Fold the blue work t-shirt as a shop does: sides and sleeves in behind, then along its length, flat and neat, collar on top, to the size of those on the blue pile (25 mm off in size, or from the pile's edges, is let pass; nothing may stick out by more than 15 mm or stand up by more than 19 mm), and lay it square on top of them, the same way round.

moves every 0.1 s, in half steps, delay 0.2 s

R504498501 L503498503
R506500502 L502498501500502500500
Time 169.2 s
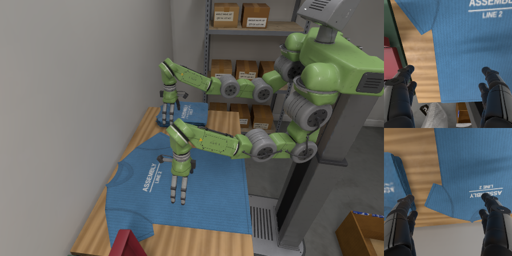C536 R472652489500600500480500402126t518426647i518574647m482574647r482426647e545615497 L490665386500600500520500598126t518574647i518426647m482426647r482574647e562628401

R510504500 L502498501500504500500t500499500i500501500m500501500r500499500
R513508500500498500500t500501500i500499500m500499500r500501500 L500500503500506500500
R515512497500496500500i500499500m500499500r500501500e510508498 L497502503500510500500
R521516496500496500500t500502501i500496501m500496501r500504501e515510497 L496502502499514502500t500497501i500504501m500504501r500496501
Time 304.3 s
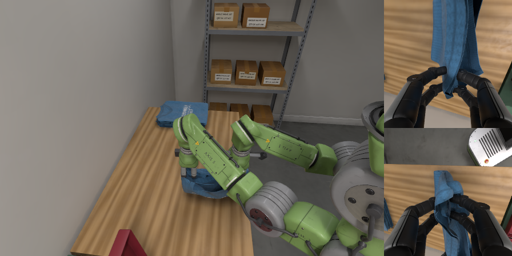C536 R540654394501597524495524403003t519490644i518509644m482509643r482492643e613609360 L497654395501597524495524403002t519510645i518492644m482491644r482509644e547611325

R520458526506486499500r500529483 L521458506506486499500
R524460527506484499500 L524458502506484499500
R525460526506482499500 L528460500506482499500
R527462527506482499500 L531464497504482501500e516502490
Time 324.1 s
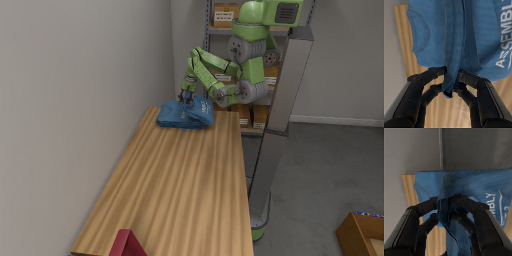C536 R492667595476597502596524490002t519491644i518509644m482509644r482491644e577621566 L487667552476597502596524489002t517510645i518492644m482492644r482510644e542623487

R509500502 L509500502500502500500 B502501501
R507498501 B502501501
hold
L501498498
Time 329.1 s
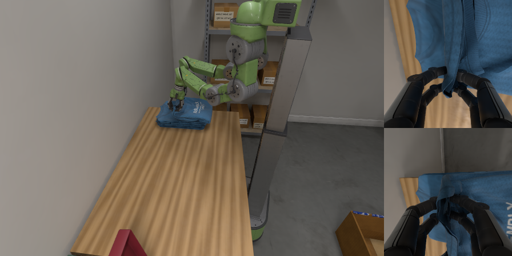C536 R474683599478598502597522488002t519491644i518509644m482509644r482491644e560624571 L469683556478598502597522488002t517510645i518492644m482492644r482510644e531625494

R472520503 L473520501501498498500
R477518502501500498500 L476518501
R482514500 L482514500
R487508500 L487508500
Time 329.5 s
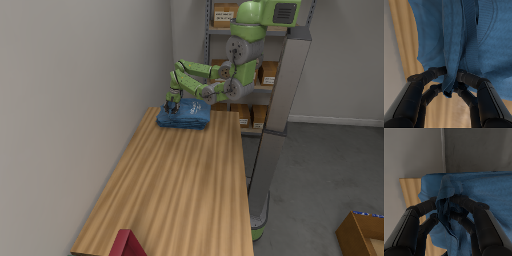C536 R467689600479598502597521488002t519491644i518509644m482509644r482491644e553623573 L462689557479598502597521488002t517510645i518492644m482492644r482510644e526624497

R493504499 L493506499
hold
hold
hold
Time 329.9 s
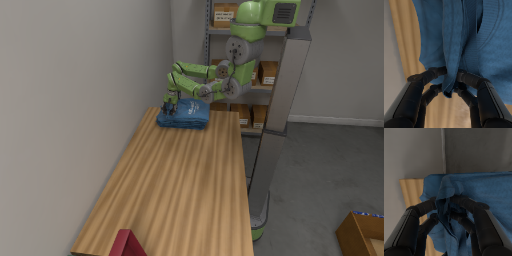C536 R464691600480598502597520488002t519491644i518509644m482509644r482491644e549623574 L458692557479598503597521489002t517510645i518492644m482492644r482510644e524624499

hold
R500500497
R498500499 L498500499
R498500499
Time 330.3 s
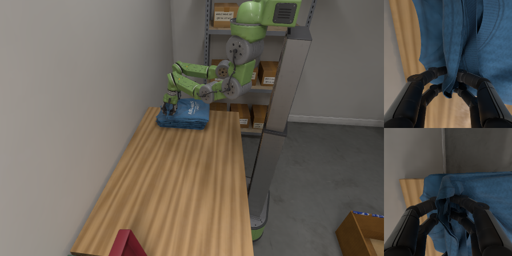C536 R464691600480598502597521488002t519491644i518509644m482509644r482491644e549623574 L458692557479598503597521489002t517510645i518492644m482492644r482510644e524624499

hold
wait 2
R501500498 L498500499
R498502499 L496502499
R496502499 L494504498
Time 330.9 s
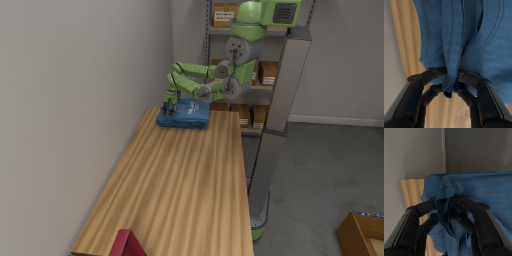C536 R463692600480598502597521488002t519491645i518509644m482509644r482491644e549623574 L458692557479598503597521489002t517510645i518492644m482492644r482510644e524624499

R496502499 L493504499
R496502499500500503500 L493502499500502500500
R496502499 L494500498
R498502499 L498500499
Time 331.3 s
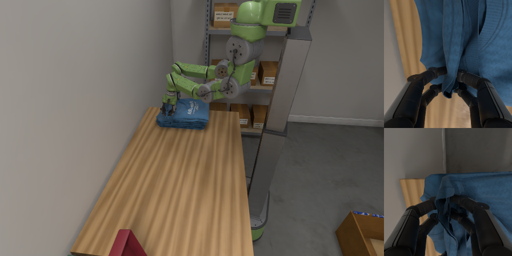C536 R462692600479598502597521488002t519491645i518509644m482509644r482491644e548623574 L456693557479598503597521488002t517510645i518492644m482492644r482510644e523624500

hold
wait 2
R498498499t499518490i500472484m500473485r500527485 L498500499t501481490i500526485m500526484r500473484
R498498499501498498500t499509496i500485493m500486494r500514494 L498498499t501490496i500513494m500513493r500485493
R498496499t499492501i500506501m500507501r500493501 L498496499t501507501i500492502m500493501r500506501
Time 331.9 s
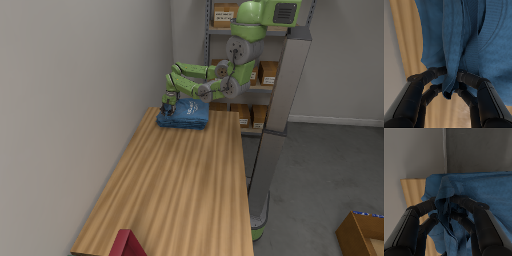C536 R462693600479598503597521488002t519491645i518509644m482509644r482491644e548623574 L456693557480598503597521488002t517510645i518492644m482492644r482510644e522623500

R498496499t499493502i500507502m500508503r500492502 L498496499500498500500t501506501i500491502m500492502r500507502
R498496499500500500500t500488502i500514502m500515503r500486502 L498496499500498503500t501512501i500484502m500485502r500514502
R501496498t500494501i500510502m500509502r500492502 L501494498t500505501i500492502m500492502r500510502
R504492498t500493500i500514501m500509501r500492501 L504494498t500507501i500492501m500492501r500514502
